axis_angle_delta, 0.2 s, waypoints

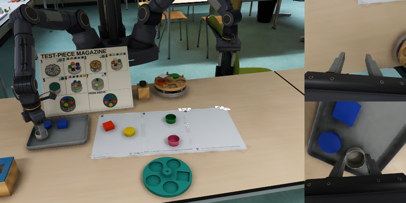R 569 -406 31, 0 0 -100, 88 47 0, 47. L 450 490 170, -1 0 -100, -35 -94 0, 49. Base. Camera 1547 -141 722, -83 19 -53, 24 97 -3

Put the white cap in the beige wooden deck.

right position: 0.1 0.0 1.8; gripper: 4.3
left position: 0.0 0.0 0.0
